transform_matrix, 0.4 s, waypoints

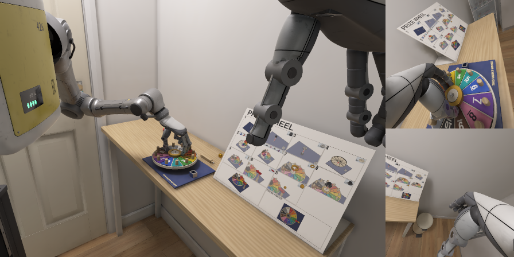R 514 -333 438, 0 0 -100, 100 0 0, 104, tips 9 -10 133, 25 112 135, 7 113 135, -11 113 131. L 448 341 63, 1 1 -100, -94 35 0, 52, tips 13 -16 134, 27 -84 136, 7 -83 136, -11 -47 60. Base. Camera 359 -525 519, 17 91 -38, 99 -16 5
right matrix: 0.000 1.000 -0.002 0.514 1.000 0.000 0.001 -0.333 0.001 -0.002 -1.000 0.438; gripper: 0.104; thumb: 0.009 -0.010 0.133; index: 0.025 0.112 0.135; middle: 0.007 0.113 0.135; ring: -0.011 0.113 0.131
left matrix: -0.354 -0.935 0.006 0.448 -0.935 0.354 0.011 0.341 -0.012 -0.002 -1.000 0.063; gripper: 0.052; thumb: 0.013 -0.016 0.134; index: 0.027 -0.084 0.136; middle: 0.007 -0.083 0.136; ring: -0.011 -0.047 0.060
base: 0.000 0.000 0.000

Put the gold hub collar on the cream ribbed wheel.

left matrix: -0.354 -0.935 0.005 0.448 -0.935 0.354 0.011 0.341 -0.012 -0.001 -1.000 0.071; gripper: 0.058; thumb: 0.012 -0.012 0.134; index: 0.026 -0.089 0.136; middle: 0.007 -0.089 0.135; ring: -0.011 -0.046 0.062
